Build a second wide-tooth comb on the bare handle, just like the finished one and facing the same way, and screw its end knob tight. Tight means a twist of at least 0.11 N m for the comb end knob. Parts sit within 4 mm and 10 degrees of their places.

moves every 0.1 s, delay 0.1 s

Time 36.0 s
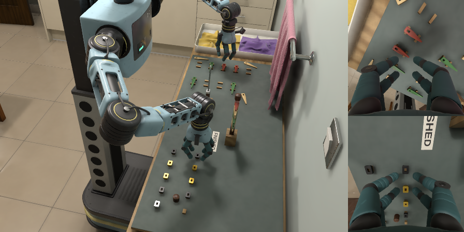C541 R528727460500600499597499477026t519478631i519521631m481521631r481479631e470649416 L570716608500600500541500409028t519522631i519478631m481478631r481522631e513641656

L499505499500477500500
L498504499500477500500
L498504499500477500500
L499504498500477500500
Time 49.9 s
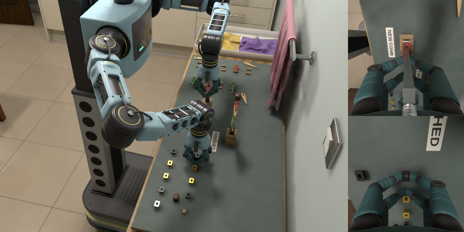C541 R528735461500600500597500477010t519487631i519513630m481505628r481494628e471652417 L540707524500600502597500476007t519512630i519489630m481494628r481505628e553647599

Lt500502500i500498500m500498500r500502500
Lt500504500i500496500m500496500r500504500
Lt500507500i500492500m500492501r500510501
Lt500507501i500491501m500490502r500512502
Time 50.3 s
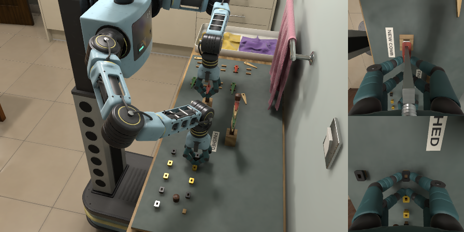C541 R528735461500600500597500477010t519487631i519513630m481505628r481494628e471652417 L540707524500600502597500476012t519515631i519487630m481491628r481507629e553647599

Li500494501m500490502r500510502
Lt500502500r500507501
Lm500496501r500504501
Li500499500m500497501
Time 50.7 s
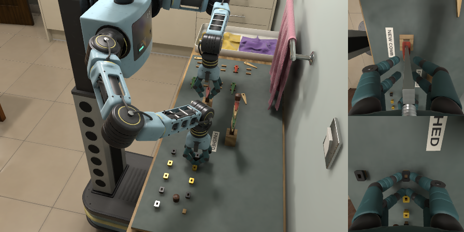C541 R528735461500600500597500477010t519487631i519513630m481505628r481494628e471652417 L540707524500600502597500476026t519522631i519480631m481481630r481519630e553647599

hold
Lr500501500
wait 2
L500492500
R499499501 L502485499
R499496501 L512480496
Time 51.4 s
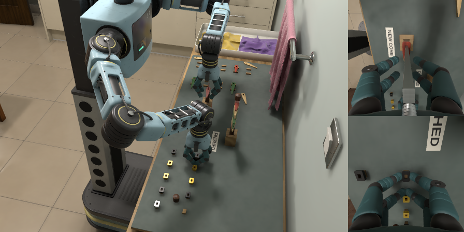C541 R528735461500600500597500477010t519487631i519513630m481505628r481494628e471652417 L540707524500600502597500476027t519522631i519479631m481479631r481521631e553647599

R499493501 L524480493
R500487501 L534482491
R500482501 L540485490
R499476503 L540489492
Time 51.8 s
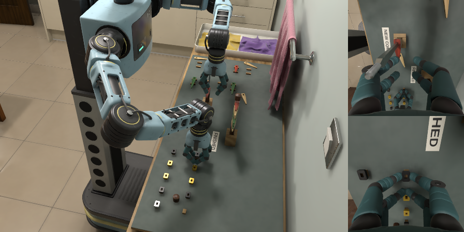C541 R528733461500600500597500477010t519487631i519513630m481505628r481494628e471652416 L547700522500600502597500476027t519522631i519479631m481479631r481521631e553644597

R499472507 L539493497
R500466512 L535500507500497499500
R501461518 L532508518499494499500
R504456525e517487504 L529515527499493499500
